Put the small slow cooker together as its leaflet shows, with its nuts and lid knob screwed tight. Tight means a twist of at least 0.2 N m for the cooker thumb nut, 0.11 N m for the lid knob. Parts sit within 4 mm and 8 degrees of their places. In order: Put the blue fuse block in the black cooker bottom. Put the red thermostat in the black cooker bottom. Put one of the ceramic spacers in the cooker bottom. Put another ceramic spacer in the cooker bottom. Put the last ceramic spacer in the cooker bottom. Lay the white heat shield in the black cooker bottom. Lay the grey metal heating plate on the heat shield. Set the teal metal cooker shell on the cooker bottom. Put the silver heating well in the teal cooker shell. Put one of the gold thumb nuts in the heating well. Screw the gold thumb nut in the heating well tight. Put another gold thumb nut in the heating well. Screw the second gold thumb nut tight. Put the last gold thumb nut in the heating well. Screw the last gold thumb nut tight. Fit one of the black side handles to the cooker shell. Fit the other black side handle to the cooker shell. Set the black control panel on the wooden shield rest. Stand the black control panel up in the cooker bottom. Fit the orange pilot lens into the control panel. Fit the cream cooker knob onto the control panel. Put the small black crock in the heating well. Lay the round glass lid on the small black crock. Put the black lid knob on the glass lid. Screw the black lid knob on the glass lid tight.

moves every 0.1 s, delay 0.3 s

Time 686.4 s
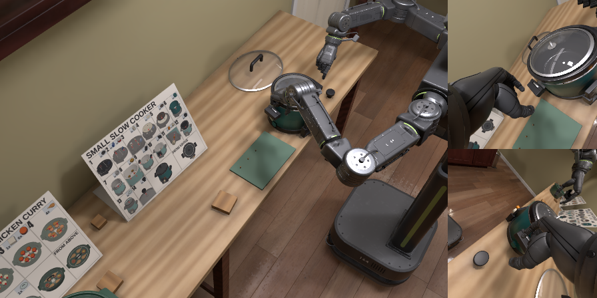C553 R596819584500600500458500409031t513509605i513569605m505536563r492534556l482533550e673781635 L543802522500600500549500413022t513485605i513437605m505464562r492466555l482467550e588772436

R509524505
hold
hold
hold
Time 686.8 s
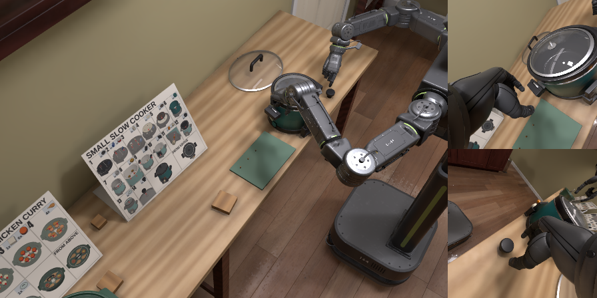C553 R604834589500600500465500406031t513509605i513569605m505536563r492534556l482533550e679788637 L543802522500600500549500413022t513485605i513437605m505464562r492466555l482467550e588772436

R502499500
hold
R502500499
R500504492499500500500
R499510486
